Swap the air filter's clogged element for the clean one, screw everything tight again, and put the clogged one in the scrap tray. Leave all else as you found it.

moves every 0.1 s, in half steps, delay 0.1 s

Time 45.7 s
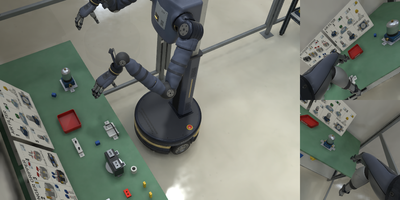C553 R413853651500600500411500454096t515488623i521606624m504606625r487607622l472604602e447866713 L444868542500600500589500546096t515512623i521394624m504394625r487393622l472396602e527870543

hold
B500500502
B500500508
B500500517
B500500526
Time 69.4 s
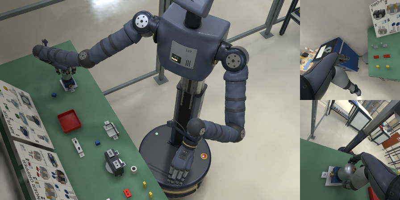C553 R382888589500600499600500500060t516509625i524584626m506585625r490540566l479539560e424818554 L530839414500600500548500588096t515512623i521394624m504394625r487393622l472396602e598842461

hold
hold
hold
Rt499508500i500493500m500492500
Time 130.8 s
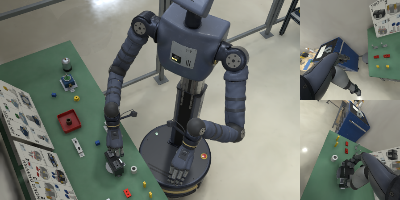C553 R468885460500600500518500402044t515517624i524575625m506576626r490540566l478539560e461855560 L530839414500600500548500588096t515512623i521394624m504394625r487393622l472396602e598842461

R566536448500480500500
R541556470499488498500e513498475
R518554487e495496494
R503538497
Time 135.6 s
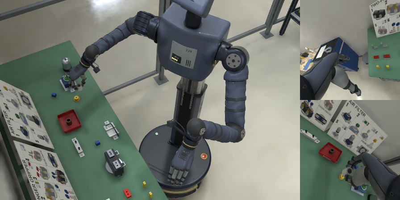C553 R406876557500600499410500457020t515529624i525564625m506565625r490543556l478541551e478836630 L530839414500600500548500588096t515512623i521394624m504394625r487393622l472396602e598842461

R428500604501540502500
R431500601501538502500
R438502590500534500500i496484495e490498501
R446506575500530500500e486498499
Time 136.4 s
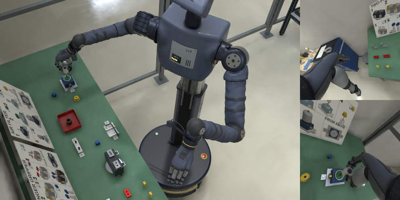C553 R383880589500600499400500498020t515529624i524565626m506565625r490543556l478541551e478836630 L530839414500600500548500588096t515512623i521394624m504394625r487393622l472396602e598842461

hold
hold
R500520497
R499540496
R500548497
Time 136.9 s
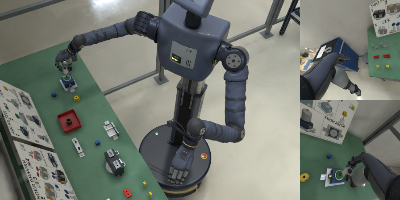C553 R383882589500600499400500498020t515529624i524565626m506565625r490543556l478541551e478837629 L530839414500600500548500588096t515512623i521394624m504394625r487393622l472396602e598842461

R500546500
R501534502
R501522502
R500516500
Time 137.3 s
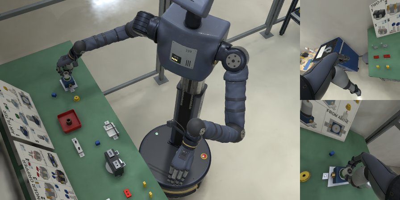C553 R383892589500600499400500498020t515529624i524565626m506565625r490543556l478541551e479840626 L530839414500600500548500588096t515512623i521394624m504394625r487393622l472396602e598842461

R500514500
R500508500
hold
R500506500
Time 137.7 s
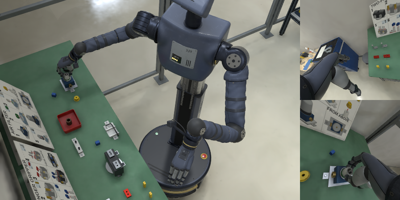C553 R383894589499600499400499498020t515529624i524564626m506565625r490543556l478541551e479840626 L531839414500600500548500588096t515512623i521394624m504394625r487393622l472396602e598842461

hold
R498500501500500500500
hold
R500502500
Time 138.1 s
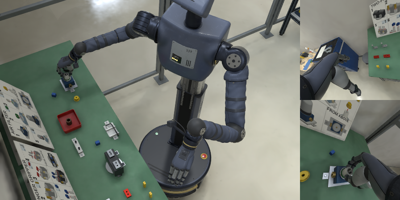C553 R383893589499600499400499498020t515529624i524564626m506565625r490543556l478541551e479840626 L531839414500600500548500588096t515512623i521394624m504394625r487393622l472396602e598842461

hold
Rt502529489
R500500500
hold
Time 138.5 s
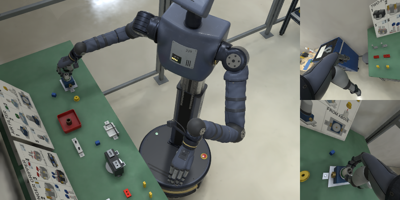C553 R383893589499600499400499498020t515529624i524564626m506565625r490543556l478541551e480840626 L531839414500600500548500588096t515512623i521394624m504394625r487393622l472396602e598842461

hold
hold
R500504500t502523492i498487496m500488495
R502508499502500499500t500508498i499496499m500496499
Rt500499500i500501500m500501500
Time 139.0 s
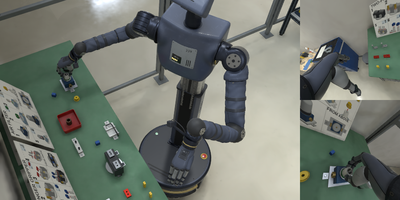C553 R383894589499600499400499498021t515529624i524564625m506565625r490543556l478541551e479840626 L531839414500600500548500588096t515512623i521394624m504394625r487393622l472396602e598842461

R502504499500498497500t500498500i500502500m500502500
R500486500499496498500t500497500i500503500m500503500
R502460499500494500500t500496500i500504500m500504500
R513438481501490502500t500490500i499510500m500510500r500498504l500500503
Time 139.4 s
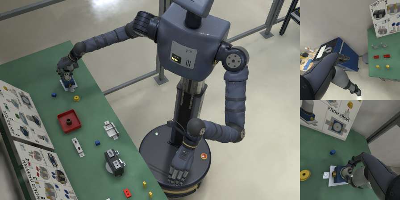C553 R383893589500600499400500497026t515526624i524567626m506568625r490543556l478541551e479840626 L530839414500600500548500588096t515512623i521394624m504394625r487393622l472396602e598842461

R526434457500484500500t500492500m500507500l500499503
R541462428500480500500r500498507l501498506
R551496406500480500500i500501500r500500504l500499503
R552528400499480498500r500500502l500500503
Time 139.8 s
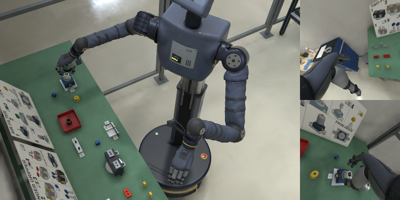C553 R388881580499600500401499485043t515517624i523576626m506576625r490541560l478540555e479837629 L531839414500600500548500588096t515512623i521394624m504394625r487393622l472396602e598842461

R545548411499482498500r500500502l500500502
R530564443500488500500e509522477
R515572474r500500502e510518481
R505562493r500500502l501500501e510516487
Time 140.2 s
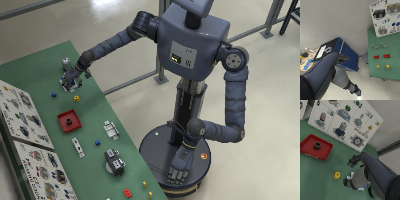C553 R398891561500600500404500473044t515517624i523576626m506576625r490541564l478540558e481842623 L530839414500600500548500588096t515512623i521394624m504394625r487393622l472396602e598842461

R502542499e507512489
R500520500e505504496
Re502500499
hold
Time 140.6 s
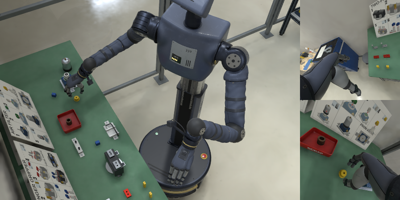C553 R399901560500600500404500473044t515517624i523576626m506576625r490541566l479539559e482845621 L530839414500600500548500588096t515512623i521394624m504394625r487393622l472396602e598842461

hold
R501520502t500501500i500499500
R500540500
R500544500
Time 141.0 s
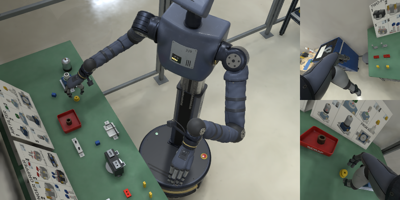C553 R399904560500600500404500473043t515517624i523576626m506576625r490541566l479539559e482845621 L530839414500600500548500588096t515512623i521394624m504394625r487393622l472396602e598842461

R500536500
R501520502t500501500
R500506500
hold
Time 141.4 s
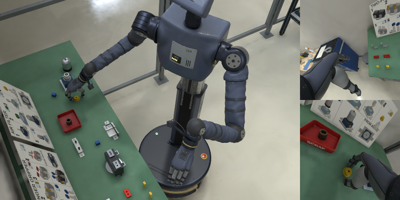C553 R399910560500600500404500473042t515518624i523575626m506576625r490541566l479539559e483847618 L530839414500600500548500588096t515512623i521394624m504394625r487393622l472396602e598842461

hold
R500498500500498500500t500504500i500495500m501496500
Rt500512500i500487500m501488500
R500500500500498500500i500487500m500488500
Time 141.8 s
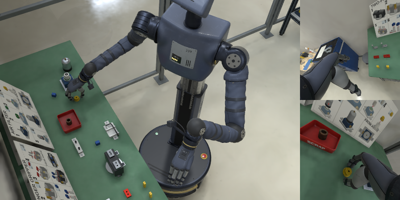C553 R399910560500600500404500472037t515520624i524572626m506573625r490541566l479539559e483847618 L530839414500600500548500588096t515512623i521394624m504394625r487393622l472396602e598842461

Rt500511500i500488500m500488500
Rt500504500i500496500m500494500
R500496500500496500500t501510497i499494498m500496498r500500499
R500484500500482500500t503523492i498490496m499492495r500500497l500500498
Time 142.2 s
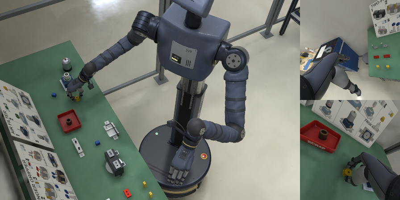C553 R399910560500600500404500471020t515527625i524562626m507563627r490541566l479539559e483847619 L530839414500600500548500588096t515512623i521394624m504394625r487393622l472396602e598842461

R498464501500464500500t504532487i497485494m499487493
R498438504500440500500t504530488r500500497l501500497
R500422503500424500500t503530488i497482493m499484493r500500497
R500428503499426498500l501501498e395346559
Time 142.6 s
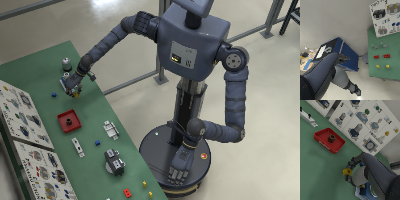C553 R398900561499600500420500440017t515530624i523562626m506564625r490541562l479540556e473834630 L530839414500600500548500588096t515512623i521394624m504394625r487393622l472396602e598842461

R500442503499434498500r500500497l500500498e424382528
R495450504500438500500e458434510
R492456509500438500500m500485494r500501497l500500498e489496496
R490464513499436498500e505540485
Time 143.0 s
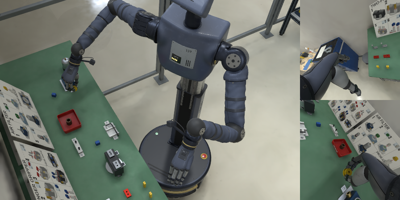C553 R398887562499600501459500409017t515530624i523562626m505563625r490541559l479540554e457809638 L530839414500600500548500588096t515512623i521394624m504394625r487393622l472396602e598842461

R490468519499432498500e495542475
R485474529500422500500r499501498l500501498
R480480535500412500500
R476486539502406499500
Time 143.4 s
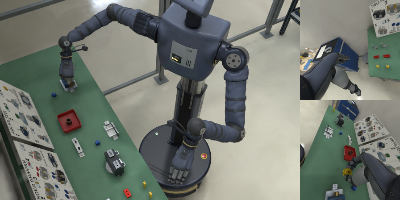C553 R395881567499600500514500401017t515530624i523562626m505563625r490542557l479541552e454815633 L531839414500600500548500588096t515512623i521394624m504394625r487393622l472396602e598842461

R474492543502406499500
R475498548502406499500e422460443
R475500551503404500500e420448437
R473500552503406500500
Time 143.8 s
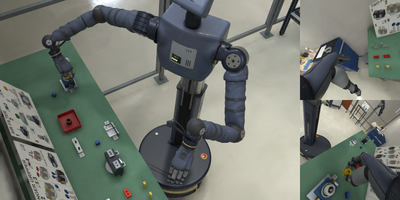C553 R390880577500600499575499434017t515530624i523562626m505563625r490542556l478541551e438809622 L530839414500600500548500588096t515512623i521394624m504394625r487393622l472396602e598842461

R472498550503410500500
R477502544503420500500
R482508537503432500500
R490514525503450500500
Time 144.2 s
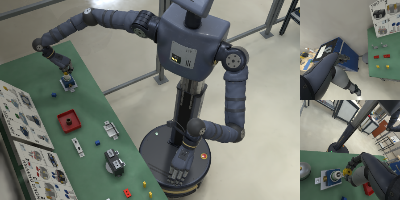C553 R384880586500600499600500493017t515530624i523562626m505563625r490542556l478541551e427804610 L530839414500600500548500588096t515512623i521394624m504394625r487393622l472396602e598842461

R493516514503468500500
R497510505501484502500
R498502501501494502500
hold
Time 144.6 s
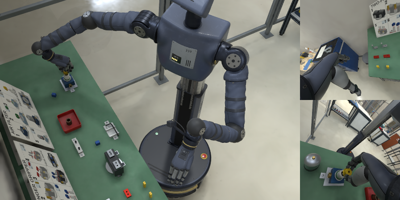C553 R383883589500600499599500514017t515530624i523562626m505563625r490542556l478541551e426806606 L530839414500600500548500588096t515512623i521394624m504394625r487393622l472396602e598842461

hold
hold
R500504503
R501506504
R500506503
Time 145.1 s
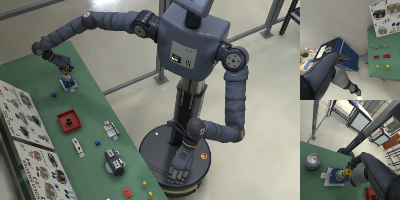C553 R383883589500600500599500514017t515530624i523562626m505563625r490542556l478541551e426806606 L530839414500600500548500588096t515512623i521394624m504394625r487393622l472396602e598842461

R500508500t502530488m500485493r500501500l500501500
R500508500
R501508502
R501510502
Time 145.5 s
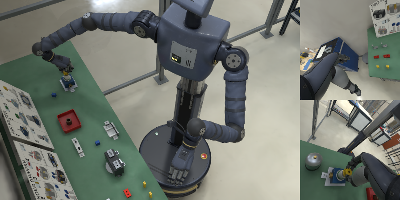C553 R383885590500600500599500514017t514530624i523561626m505563625r490543556l478542551e426808605 L530839414500600500548500588096t515512623i521394624m504394625r487393622l472396602e598842461

R502508499
R502508499
R502508499
hold
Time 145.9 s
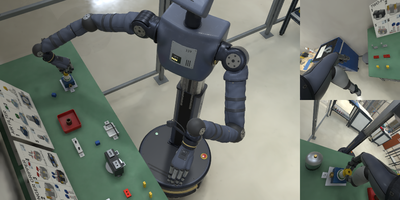C553 R383887590500600500599500514017t513529624i523561625m505563625r490543556l478542551e426809605 L530839414500600500548500588096t515512623i521394624m504394625r487393622l472396602e598842461

hold
R503504500
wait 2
R503502497500508500500
R503502497500516500500
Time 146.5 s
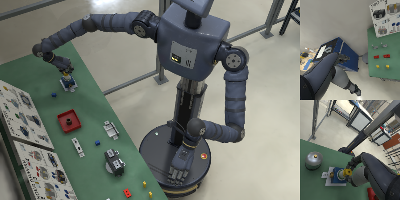C553 R383887590500600500599500514017t513529624i523561625m505562625r490543556l478542551e426809605 L530839414500600500548500588096t515512623i521394624m504394625r487393622l472396602e598842461

R503504497499526498500
R505504496499538498500
R503504495500566500500
R503504497500592500500
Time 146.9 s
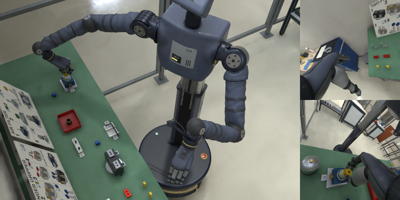C553 R383887589500600500599500488017t513529624i523560625m505562625r490543556l478542551e427810606 L530839414500600500548500588096t515512623i521394624m504394625r487393622l472396602e598842461

R503504497498600501500
R502504496498598501500e539490567
R502504496499600498500
R500506497499604498500t505531487
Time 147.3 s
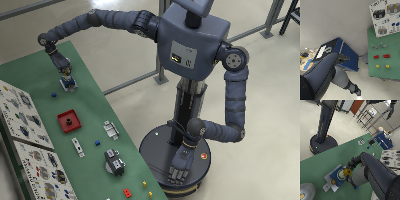C553 R383887589499600500572501431017t513529624i523560625m505562625r490543556l478542551e433809616 L531839414500600500548500588096t515512623i521394624m504394625r487393622l472396602e598842461

R499504498500606500500
R500504500500606500500e598530569
R500504500498604501500e605548552
R498504501498604501500e598546537
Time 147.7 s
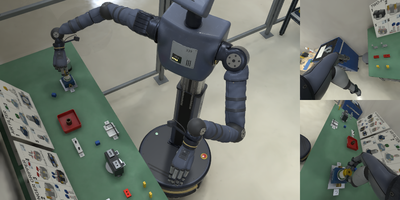C553 R383887589500600501502501400017t513529624i523560625m505562625r490543556l478542551e450812632 L531839414500600500548500588096t515512623i521394624m504394625r487393622l472396602e598842461

R500504503500598500500e588542522
R501504502500592500500e581558502
R501504502500590500500e577574482
R501504502500588500500e562574471
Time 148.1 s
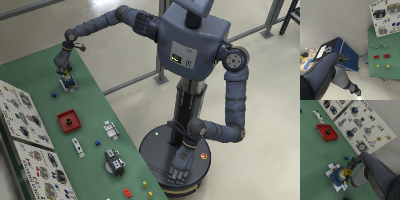C553 R383887589500600500434500425017t513529624i523560625m505563625r490543556l478542551e469823637 L531839414500600500548500588096t515512623i521394624m504394625r487393622l472396602e598842461

R501504502500586500500
R503504503500592500500
R503506503502602499500
R503506503502606499500
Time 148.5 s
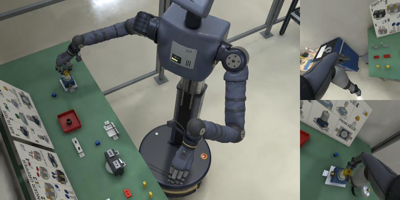C553 R383887589500600499402500482017t513530624i524561625m505563625r490543556l478542551e479839628 L530839414500600500548500588096t515512623i521394624m504394625r487393622l472396602e598842461

R503506503502608499500
R503506503502608499500
R504506502502608499500
R505506503500606497500
